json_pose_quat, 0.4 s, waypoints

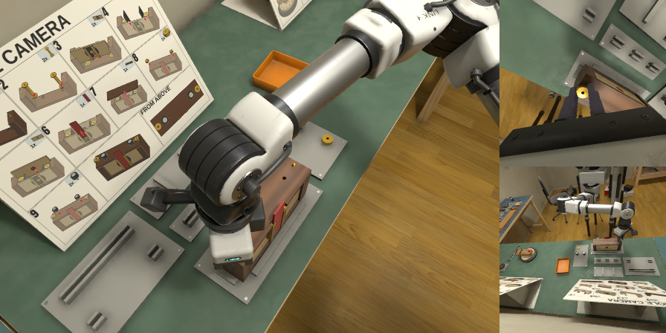R 559 319 101, 0 0 -100, 89 -45 0, 20. Camera 381 416 636, 43 -31 -85, -58 -81 1
{"arm": {"position": [0.559, 0.319, 0.101], "rotation": [0.000, -0.852, -0.524, -0.001], "gripper": 0.020}}

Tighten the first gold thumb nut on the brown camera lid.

{"arm": {"rotation": [0.000, -0.986, -0.164, -0.001], "gripper": 0.014}}
